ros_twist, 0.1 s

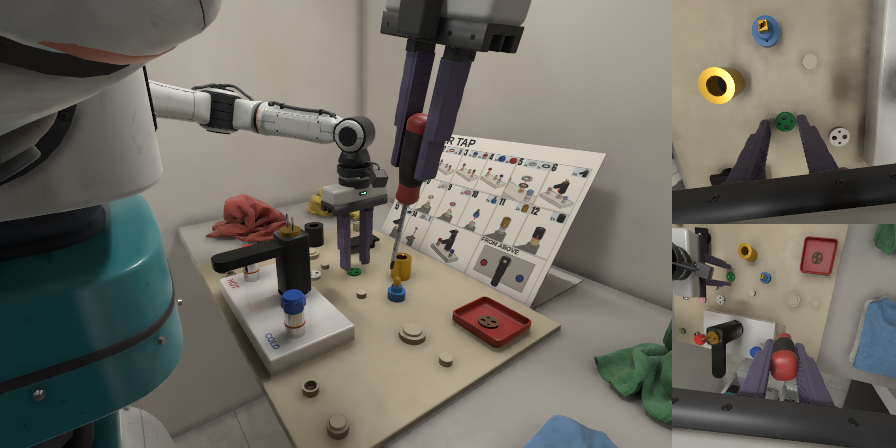R 395 -111 303, 0 21 -98, 0 -98 -21, 29. L 494 146 41, 0 0 -100, -100 -5 0, 39. Base. Camera 117 -397 382, 49 79 -36, 85 -53 -2

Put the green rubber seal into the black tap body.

right_twist: {linear: {x: 0.000, y: 0.000, z: 0.000}, angular: {x: 0.00, y: 0.00, z: 0.00}}
right_gripper: {position: 0.000}
left_twist: {linear: {x: 0.000, y: 0.000, z: -0.035}, angular: {x: 0.00, y: 0.00, z: 0.00}}
left_gripper: {position: 0.039}
cmd_vel: {linear: {x: 0.000, y: 0.000}, angular: {z: 0.00}}
